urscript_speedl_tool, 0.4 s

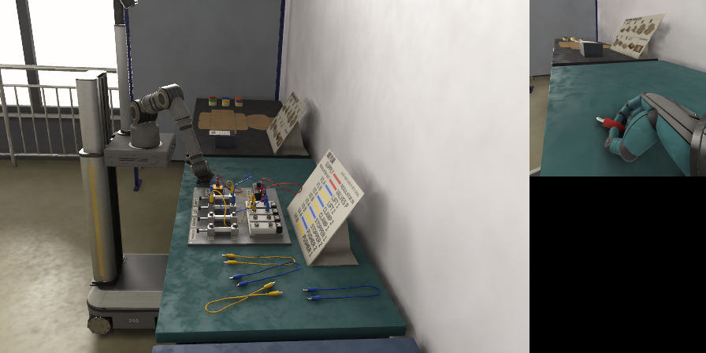R -244 834 1875, -44 78 44, 71 0 71, 1, tips 15 28 90, 17 47 91, 5 36 55. Base. Camera 832, 2 39 92, 100 -6 0

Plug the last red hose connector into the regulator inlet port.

speedl(in_tool([0.007, 0.003, -0.022, -0.02, -0.10, 0.04]), a=5)
rq_move(255)
set_thumb([0.000, 0.000, 0.000])
set_index([0.000, 0.000, 0.000])
set_middle([0.000, 0.003, -0.002])
set_base([0.000, 0.000, 0.000])
